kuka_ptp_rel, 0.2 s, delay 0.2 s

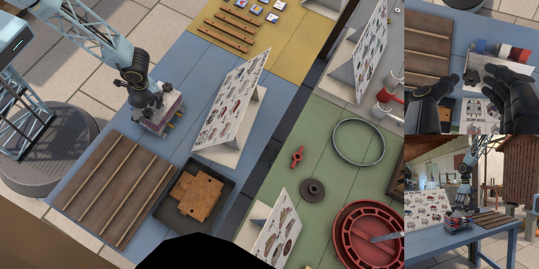R joints -10 39 8 106 -9 36 -71, 684 179 146, 0 0 -100, -7 100 0, 53, tips 0 -39 176, 30 36 178, 0 37 178, -30 36 178. Torso joints 579. Base. Camera 1105 -264 1222, -16 38 -91, 89 45 3

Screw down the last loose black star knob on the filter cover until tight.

PTP_REL {A1 0.08, A2 0.02, A3 -0.01, A4 -0.03, A5 0.09, A6 0.00, A7 -0.17}
